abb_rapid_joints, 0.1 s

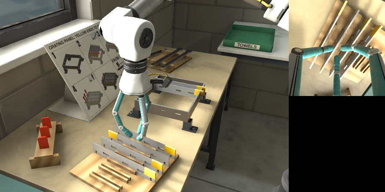R joints 116 7 -115 92 -69 69 173, 464 113 82, 0 0 -100, 12 99 0, 20, tips 0 -17 199, 14 8 200, -15 8 199. Torso joints 281. Base. Camera 160 676 569, 39 -78 -49, -90 -45 0
MoveAbsJ [116.1,7.0,-114.9,91.5,-68.7,68.5,173.0], vmax, fine, tool0;
g_MoveTo 20.4;
Set_thumb [0.0,-16.5,199.5];
Set_index [14.3,8.2,199.5];
Set_middle [-14.6,8.2,199.2];
Set_torso [281.4];
Set_base [0.0,0.0,0.0];

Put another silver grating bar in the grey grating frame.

MoveAbsJ [115.6,6.8,-115.4,91.5,-69.2,68.0,173.2], vmax, fine, tool0;
g_MoveTo 19.0;
Set_thumb [0.0,-16.0,199.5];
Set_index [14.1,7.7,199.6];
Set_middle [-14.1,8.6,199.3];
Set_base [0.0,0.1,0.0];
